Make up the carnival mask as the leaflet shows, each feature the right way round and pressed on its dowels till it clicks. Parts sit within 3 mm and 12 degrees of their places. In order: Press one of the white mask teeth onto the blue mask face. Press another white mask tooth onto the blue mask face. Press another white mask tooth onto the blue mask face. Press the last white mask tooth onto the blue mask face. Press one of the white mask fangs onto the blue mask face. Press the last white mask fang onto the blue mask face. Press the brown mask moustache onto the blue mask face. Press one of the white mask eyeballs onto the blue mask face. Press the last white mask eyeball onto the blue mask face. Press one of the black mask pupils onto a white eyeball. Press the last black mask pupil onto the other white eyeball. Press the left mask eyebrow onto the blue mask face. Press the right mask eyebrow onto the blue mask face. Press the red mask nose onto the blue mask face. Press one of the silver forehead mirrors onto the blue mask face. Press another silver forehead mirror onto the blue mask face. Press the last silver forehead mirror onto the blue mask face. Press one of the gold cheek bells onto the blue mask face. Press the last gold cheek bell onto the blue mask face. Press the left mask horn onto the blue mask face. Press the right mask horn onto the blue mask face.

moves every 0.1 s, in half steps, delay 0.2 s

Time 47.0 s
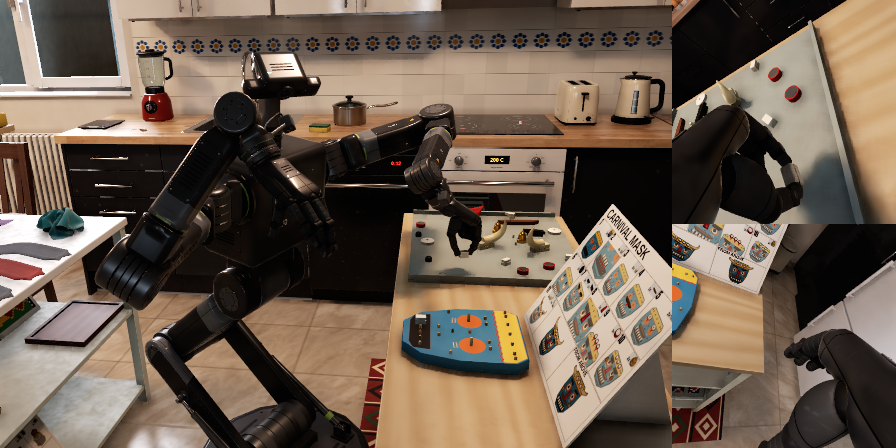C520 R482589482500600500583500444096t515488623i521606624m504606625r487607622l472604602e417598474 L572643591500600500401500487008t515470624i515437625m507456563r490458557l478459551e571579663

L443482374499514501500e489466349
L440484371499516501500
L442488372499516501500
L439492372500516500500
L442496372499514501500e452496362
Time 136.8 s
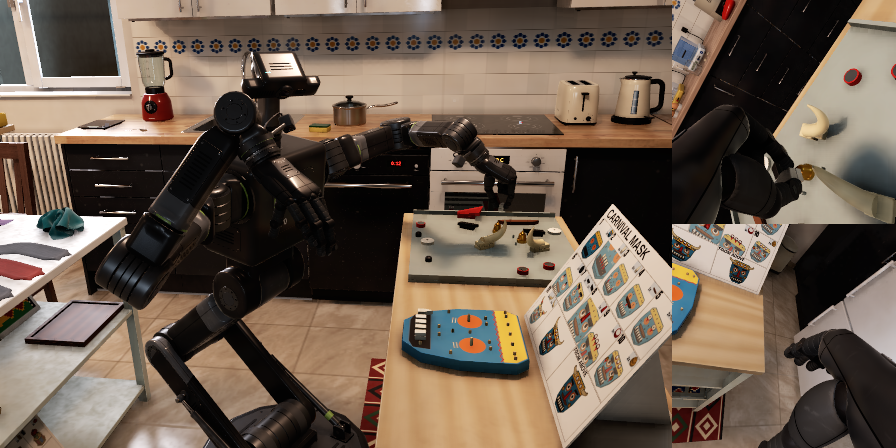C520 R482589482500600500583500444096t515488623i521606624m504606625r487607622l472604602e417598475 L604630631517597515417506556002t516466624i516441626m507455563r490457556l478458551e546595710

L467568426500554503500
L475570440499544501500
L483568457499532501500
L490562473499522501500
L496544484499512501500
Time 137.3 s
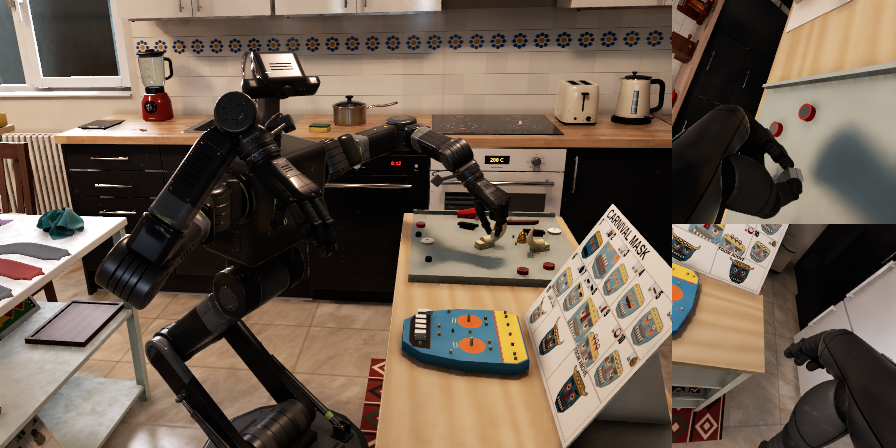C520 R482589482500600500583500444096t515488623i521606624m504606625r487607622l472604602e417598475 L597643617521597508443505582002t516466624i516441626m507455563r490457556l478458551e549594707

L500532492499506501500
L501516496
hold
hold
hold
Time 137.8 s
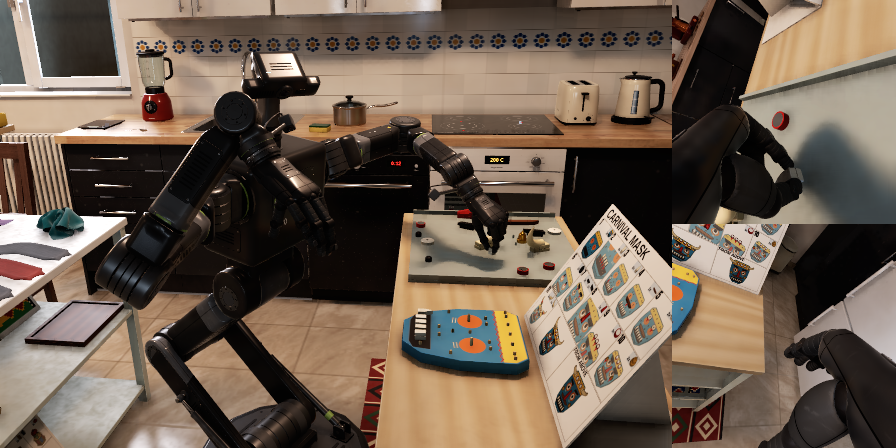C520 R482589482500600500583500444096t515488623i521606624m504606625r487607622l472604602e417598475 L595650614521598506448506585002t516466624i516441626m507455563r490457556l478458551e550594706

L504512501499502501500
L503518503
L503522503
L503516500
L503514500
L503512500
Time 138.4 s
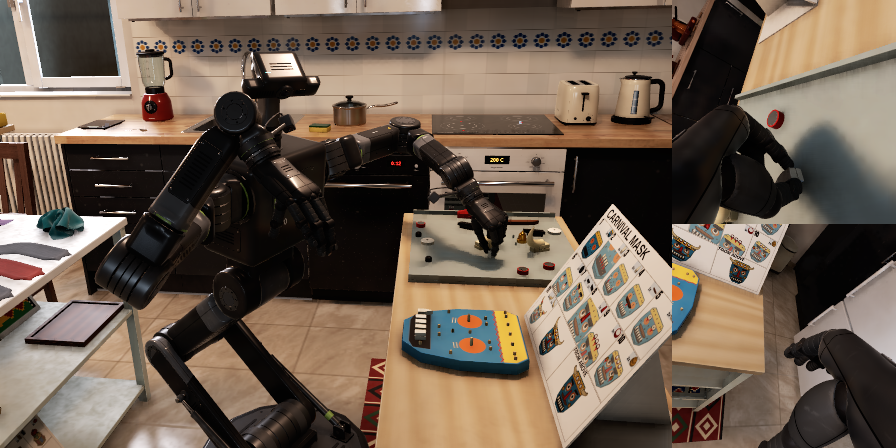C520 R482589482500600500583500444096t515488623i521606624m504606625r487607622l472604602e417598475 L595653614521598506448506585002t516466624i516441626m507455563r490457556l478458551e550595706

L504510501
L504508501
hold
hold
hold
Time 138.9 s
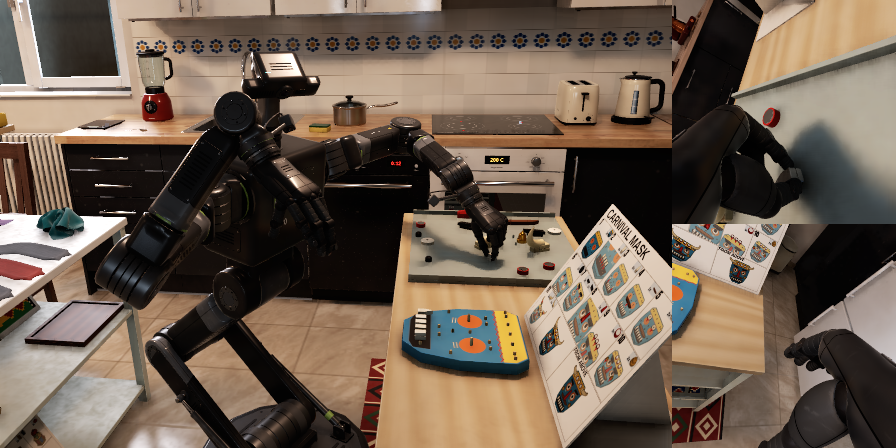C520 R482589482500600500583500444096t515488623i521606624m504606625r487607622l472604602e417598475 L595654614521598506448506585002t516466624i516441626m507455563r490457556l478458551e551595706

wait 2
Lt500495499i500505499
L503500500t499500500i500501500
Lt500501500i500499500
L503502500t500502500i500499500
Lt501502500i500498500
Lt501503500i500497500
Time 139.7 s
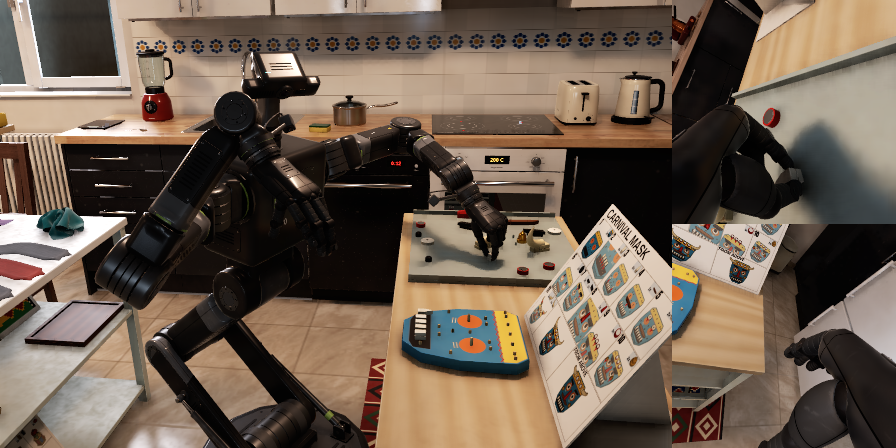C520 R482589482500600500583500444096t515488623i521606624m504606625r487607622l472604602e417598475 L595654614521598506448506585005t515468625i516440626m507455563r490457556l478458551e551595706

L503498500t500506500i500493500m500502503r500501504l500501501
L503492500i499494500m500501503l500502505
L500478500m500501507r500502507l500501504
L496464499t499501500m500502505l500501503
L493450499m500502504r500499503l500500502
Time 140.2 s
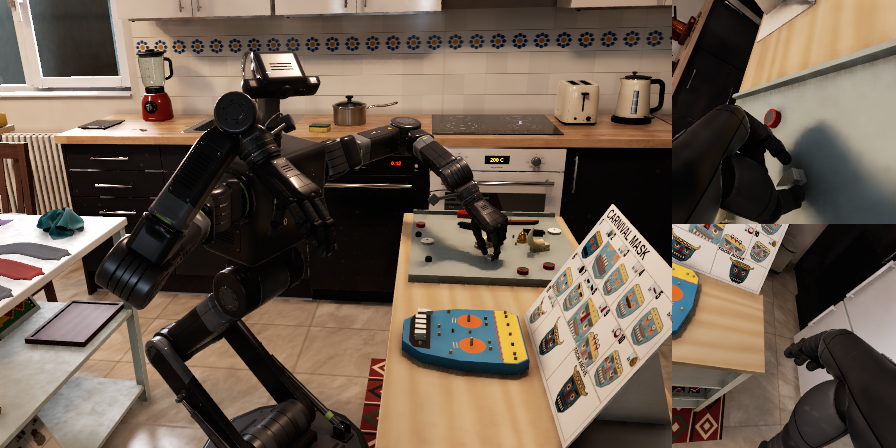C520 R482589482500600500583500444096t515488623i521606624m504606625r487607622l472604602e417598475 L595652614521598506448506585014t516474625i515433626m507456567r490458561l478460555e550595706

L492448497m500501503r500500502
L496464499r500500502l501500502
L500484500
Lm500499501r500501501l500500502
Lr500501501l500500502
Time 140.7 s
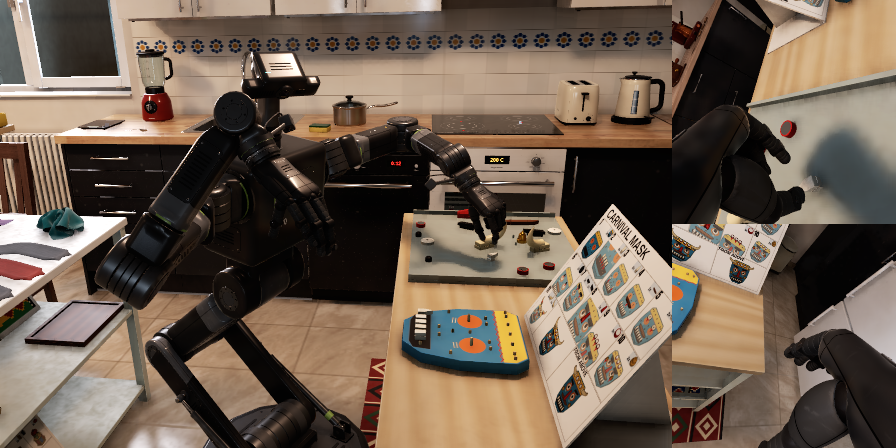C520 R482589482500600500583500444096t515488623i521606624m504606625r487607622l472604602e417598475 L593643614521598506448506585014t515474625i515432626m507458572r490459565l479460558e549594707

Lm500499501
Lt500501500i500498500m499499502
Lt500509501i500489501m499499510
Lt500522501i501477501m498487534
Lt500531499i504470499m498459548
Lt500529497i507475497m500445539
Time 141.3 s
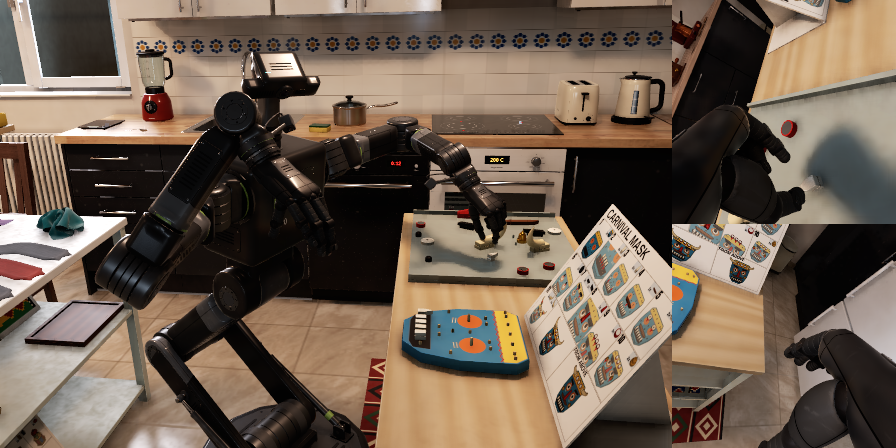C520 R482589482500600500583500444096t515488623i521606624m504606625r487607622l472604602e417598475 L593642614521598506448506585023t515479625i515425627m506457580r490460566l478460560e549594707

Lm502455516
Li505493498m502473501
Lm501488499
Li501499500
hold
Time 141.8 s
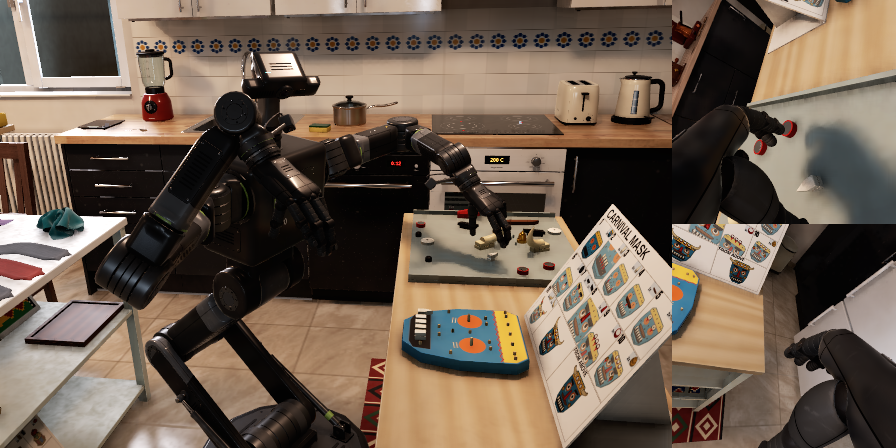C520 R482589482500600500583500444096t515488623i521606624m504606625r487607622l472604602e417598475 L593643614521598506448506585096t515512623i524394624m506396625r490460566l478460560e549594707

hold
hold
L506502500500488503500t500491501i500507501m500505500
L507504501499476504500t500486501i500512501m500510500
Re473500504 L508504503497458506500t500484501i500514500m500513500e513482485
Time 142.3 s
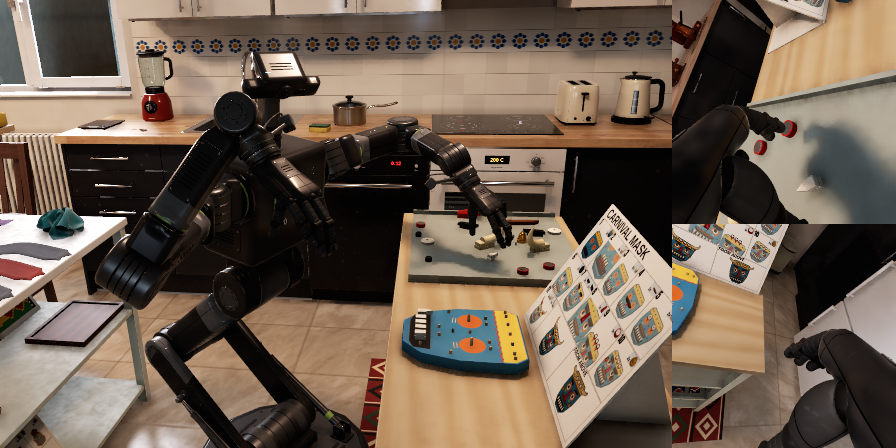C520 R482589482500600500583500444096t515488623i521606624m504606625r487607622l472604602e417598475 L593643614520598506447506584096t515510623i524396625m506395625r490460566l478460560e550594707

L508504506496446507500t500487500i500512500m500513500
L510502504496434507500t500486500i500512500m500512500
L508506506494428508500t500486500i500513500m500512500
L510508507493424507500t500494500i500512500m500512500
L511508509493424507500t500497500i500505500m500511500
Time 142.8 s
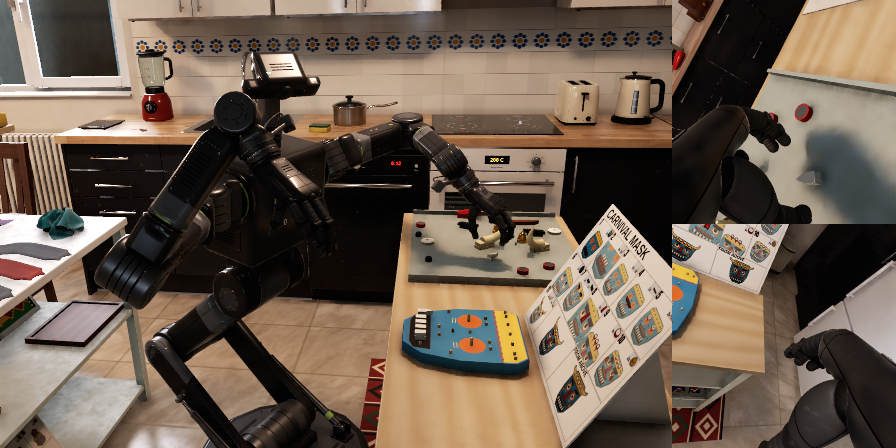C520 R482589482500600500583500444096t515488623i521606624m504606625r487607622l472604602e417598475 L594643615510599510412504547051t515484624i524420625m506417625r490460566l478460560e554590701

L511508509491426506500t500498500i500504500m500505500e530470451
L510506507490426504500m500503500e530474451
L510508507491430503500t500501500i501500500m500500501e527478454
L507510507491436503500t500497500i500502500m500503500r500500499l501500499e524488456
L507510507493444501500t500498500i500501500m500501500r500499500l501501500e520488461
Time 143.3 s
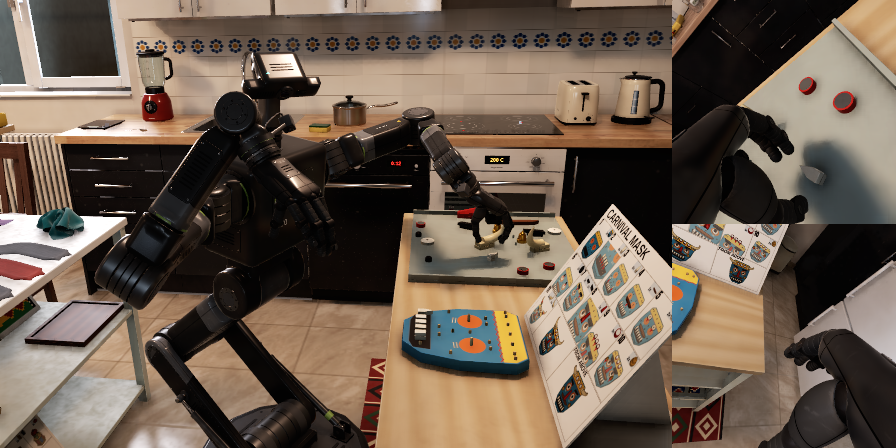C520 R482589482500600500583500444096t515488623i521606624m504606625r487607622l472604602e417598475 L595644617502600506400502494042t515483624i524426625m506425625r490460566l478460560e561586691

L506510506493450501500t500496500i499502500m500502499r500499500e516486468
L507510504494460500500t500499500i500499500m500499500r500500501e513490473
L506510503494468500500i500499500
L504508501497478500500
L504506501499484501500
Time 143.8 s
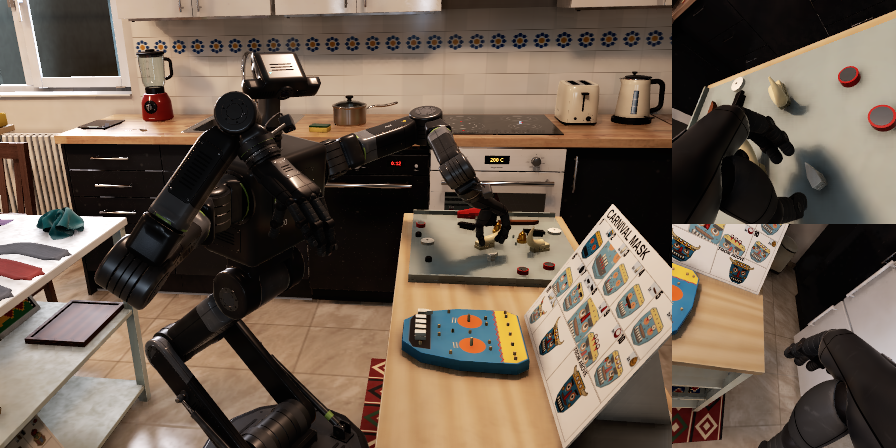C520 R482589482500600500583500444096t515488623i521606624m504606625r487607622l472604602e417598475 L596646618500600500410500457039t515480624i524426625m506426625r490460566l479461560e565584684

L504506501500492500500
hold
hold
hold
hold
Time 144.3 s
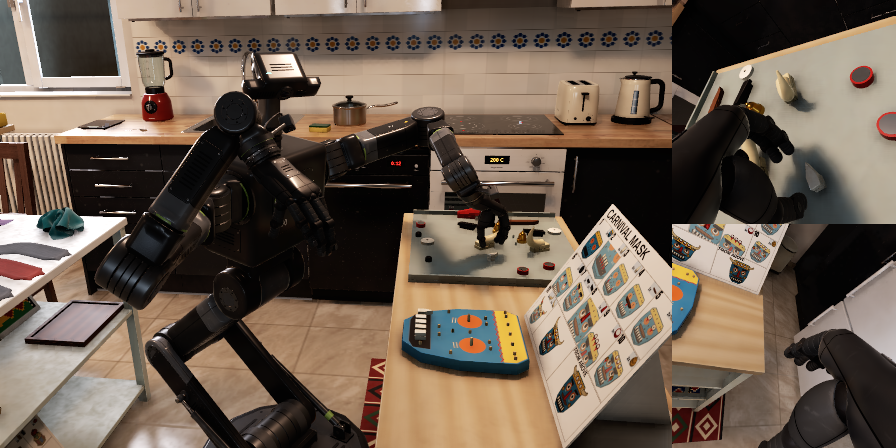C520 R482589482500600500583500444096t515488623i521606624m504606625r487607622l472604602e417598475 L596647618500600500413500451039t515480624i524426625m506426625r490460566l479461560e565584683

hold
L501502499
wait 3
L507514493
L510528487
L511538486500498503500
L510536490
L509528494
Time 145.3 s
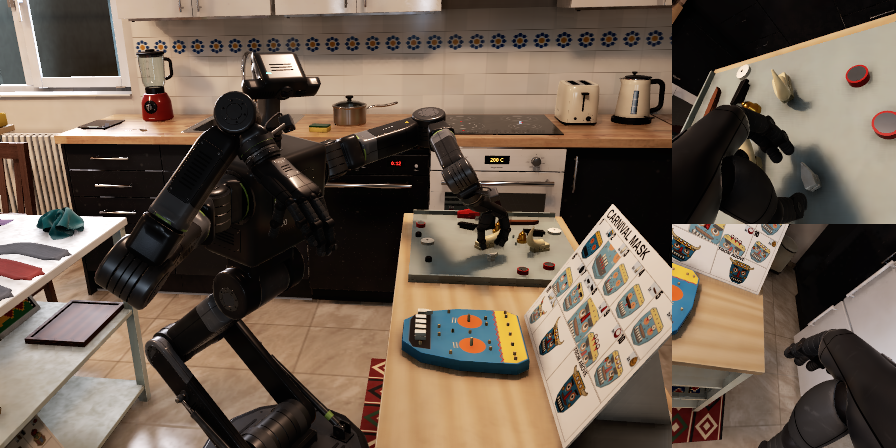C520 R482589482500600500583500444096t515488623i521606624m504606625r487607622l472604602e417598475 L597650616500600500413500451039t515480624i524426625m506426625r490460566l479461560e567585680

L504520499
L503512500
hold
hold
hold
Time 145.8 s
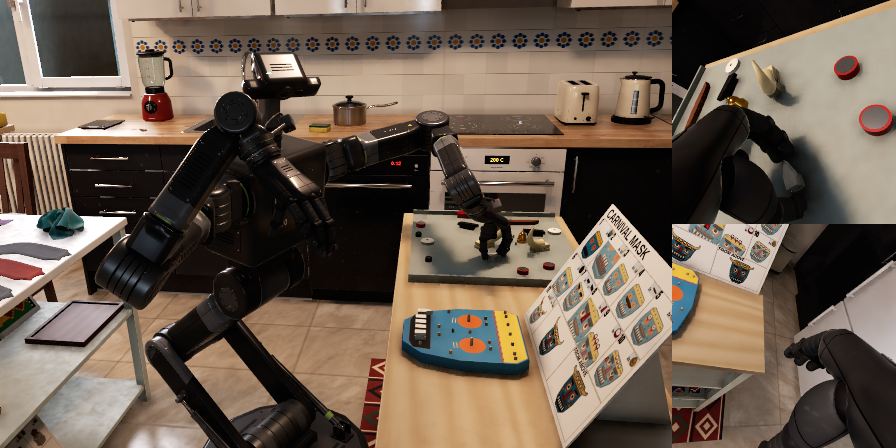C520 R482589482500600500583500444096t515488623i521606624m504606625r487607622l472604602e417598475 L597655615499600500413499450039t515480624i524426625m506426625r490460566l479461560e568587679

L504504501500502500500t500495500i500505500m500505500
L504506501
L504506501501502499500i500505500m500505500
Lt500496500i500505500m500505500
Lt500496500i500505500m500505500
Lt500496500i500505500m500505500
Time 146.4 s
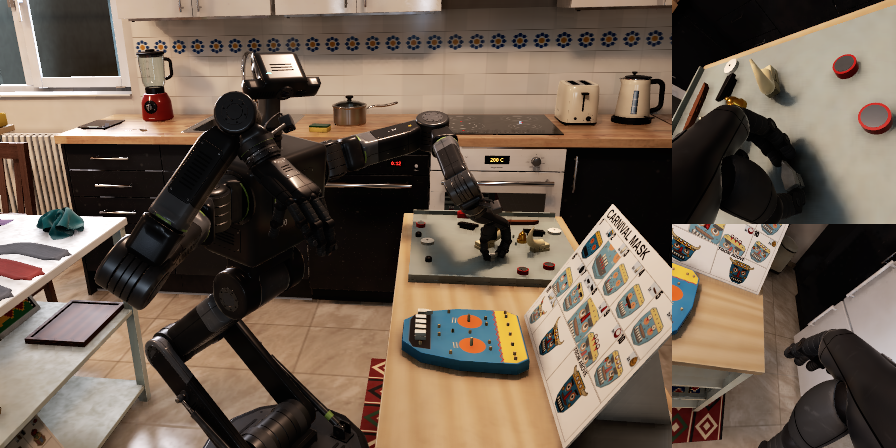C520 R482589482500600500583500444096t515488623i521606624m504606625r487607622l472604602e417598475 L598655615500600500413500451028t515475624i524432625m506432625r490460566l479461560e568587679

Lt500496500i500505500m500505500
Lt500496500i500505500m500505500
Lt500501500i500505500m500505500
Lt500501500i500506500m500506500
L503498500i500506500m500506500
